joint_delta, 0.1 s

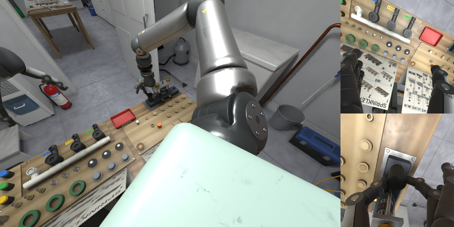R joints -51 126 23 94 -55 19 120, 512 -480 81, 0 0 -100, 100 5 0, 29, tips 0 -25 144, 23 85 142, 0 22 146, -23 85 142. L joints 133 -14 -121 57 -83 57 -118, 556 -67 363, 0 0 -100, 0 -100 0, 126, tips 0 76 145, 23 -74 147, 0 -74 147, -23 -74 147. Torso joints 730. Camera 96 -67 622, 33 -52 -79, -84 -54 0

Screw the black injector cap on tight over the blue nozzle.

R495495512498490498564485t500521492i500494503m500470487r500495502
